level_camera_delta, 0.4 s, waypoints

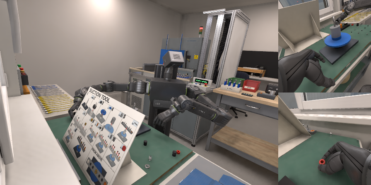R -362 444 848, 49 76 -42, -65 0 -76, 7, tips 13 25 104, 13 51 105, 5 37 60, -8 34 54, -17 33 48. L 151 406 786, -17 92 35, 89 0 45, 38, tips 13 -5 105, 13 -73 105, 5 -37 62, -9 -34 55, -18 -32 50. Base. Camera 1273, 2 27 96, 100 -8 0

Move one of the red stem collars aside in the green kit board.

R500504500500500500497t500503499i500497500m500500501r500500500l500500500 L499500500500500500501t500500500i499500500m500500500r500500500l500500500 B500500501
